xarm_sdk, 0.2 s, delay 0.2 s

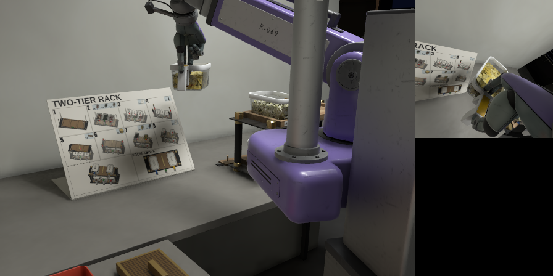R 474 291 1159, -12 5 -99, 92 -36 -13, 50, tips 15 16 122, 24 81 123, 7 81 123, -7 29 64, -17 31 56. Base. Camera -647 466 1274, 94 -20 -27, -21 -98 0
arm.set_servo_cartesian([473.7, 290.7, 1158.6, -172.3, -0.2, 68.6])
arm.set_gripper_position(456)
arm.move_thumb(15.4, 15.8, 122.0)
arm.move_index(23.7, 80.6, 123.0)
arm.move_middle(6.6, 80.7, 123.1)
arm.move_ring(-7.5, 28.5, 64.2)
arm.move_little(-16.6, 31.4, 56.2)
base.move(0.0, 0.0, 0.0)

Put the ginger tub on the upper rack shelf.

arm.set_servo_cartesian([538.7, 207.5, 1161.3, -173.3, 0.1, 74.5])
arm.set_gripper_position(322)
arm.move_thumb(18.4, 52.8, 108.9)
arm.move_index(21.7, 58.4, 120.0)
arm.move_middle(5.9, 58.4, 116.8)
arm.move_ring(-7.7, 28.3, 63.4)
arm.move_little(-15.8, 31.1, 57.5)
